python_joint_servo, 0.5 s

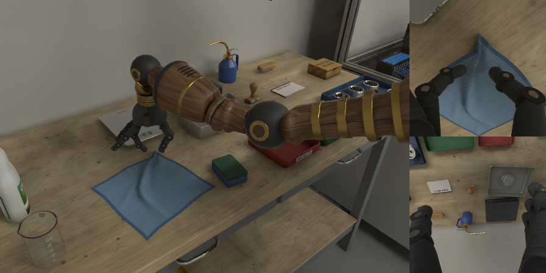R joints 111 -22 4 8 -114 -66, 669 22 1326, 0 0 -100, 0 100 0, 126, tips 0 -75 145, 23 74 147, 0 74 147, -23 74 147. L joints 58 21 41 11 -100 36, 699 463 949, 0 0 -100, -63 -78 -1, 31, tips 0 25 145, 23 -102 129, 0 -23 147, -23 -103 129. Torso joints 787. Camera -30 840 1522, 66 -51 -55, -61 -79 1
right.servo_j([1.943, -0.377, 0.071, 0.147, -1.986, -1.158])
right.gripper.move(0.126)
right.move_thumb(0.000, -0.075, 0.145)
right.move_index(0.023, 0.074, 0.147)
right.move_middle(0.000, 0.074, 0.147)
right.move_ring(-0.023, 0.074, 0.147)
left.servo_j([1.012, 0.362, 0.720, 0.188, -1.754, 0.620])
left.gripper.move(0.031)
left.move_thumb(0.000, 0.025, 0.145)
left.move_index(0.023, -0.102, 0.129)
left.move_middle(0.000, -0.023, 0.147)
left.move_ring(-0.023, -0.103, 0.129)
torso.move(0.787)

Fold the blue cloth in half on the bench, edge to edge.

right.servo_j([1.945, -0.377, 0.067, 0.147, -1.984, -1.158])
left.servo_j([1.001, 0.348, 0.672, 0.183, -1.694, 0.605])
left.gripper.move(0.029)
